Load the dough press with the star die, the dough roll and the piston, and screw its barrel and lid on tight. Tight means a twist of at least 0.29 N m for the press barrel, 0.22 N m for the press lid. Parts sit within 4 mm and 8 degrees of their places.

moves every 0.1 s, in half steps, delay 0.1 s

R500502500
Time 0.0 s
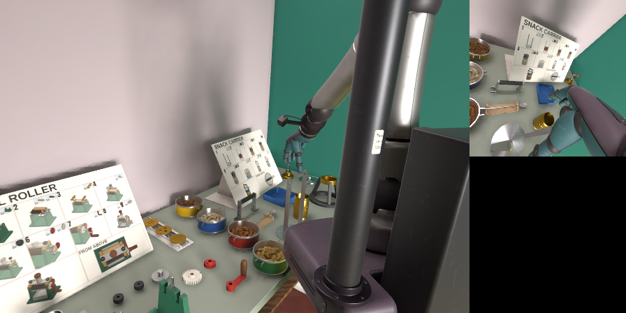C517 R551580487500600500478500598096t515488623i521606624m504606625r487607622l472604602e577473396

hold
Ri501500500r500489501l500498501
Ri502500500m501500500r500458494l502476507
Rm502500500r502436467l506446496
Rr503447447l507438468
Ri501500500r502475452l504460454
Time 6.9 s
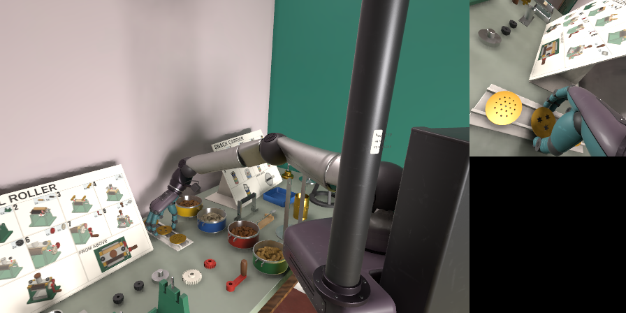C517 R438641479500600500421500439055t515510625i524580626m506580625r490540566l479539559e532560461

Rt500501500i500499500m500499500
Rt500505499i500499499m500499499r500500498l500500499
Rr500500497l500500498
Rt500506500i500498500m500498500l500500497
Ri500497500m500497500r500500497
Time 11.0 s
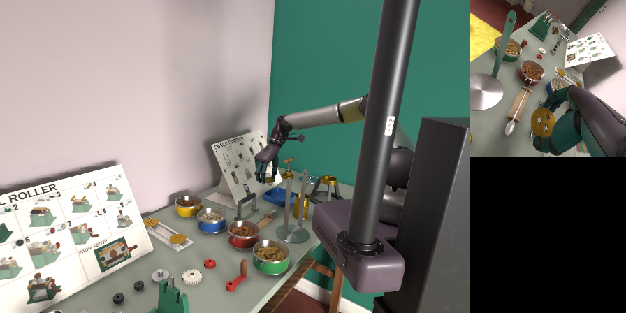C517 R542607528500600500427500432052t516511625i523578626m506578626r490541561l478540555e624530495

B541448470
B538451471
B535456474
B530462478
B525469482
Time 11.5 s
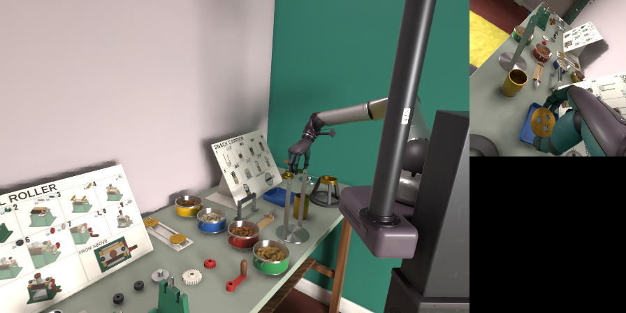C517 R576608552500600500421500439052t516511625i523578626m506578626r490541561l478540555e651530511

B518478487
B510487493
hold
hold
Rt499505499
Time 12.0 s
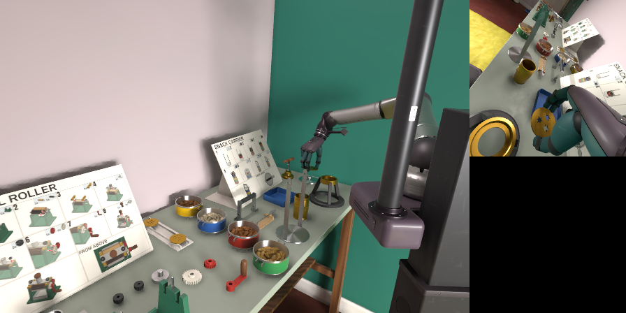C517 R588607560500600500419500442052t516511625i523578626m506578626r490541561l478540555e665530518

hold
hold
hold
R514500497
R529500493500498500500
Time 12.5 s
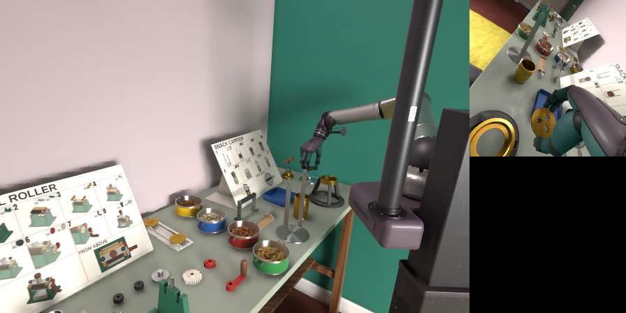C517 R588608560500600500419500441052t515511624i523578626m506578626r490541561l478540555e665530518

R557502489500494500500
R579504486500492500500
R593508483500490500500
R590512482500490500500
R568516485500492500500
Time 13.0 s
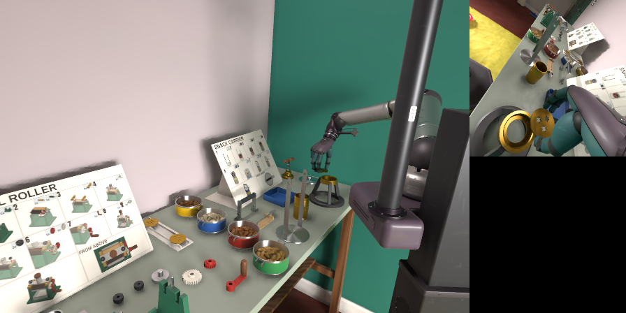C517 R601608558500600500422500438048t515513624i523577626m506577625r490541561l478540555e672529514

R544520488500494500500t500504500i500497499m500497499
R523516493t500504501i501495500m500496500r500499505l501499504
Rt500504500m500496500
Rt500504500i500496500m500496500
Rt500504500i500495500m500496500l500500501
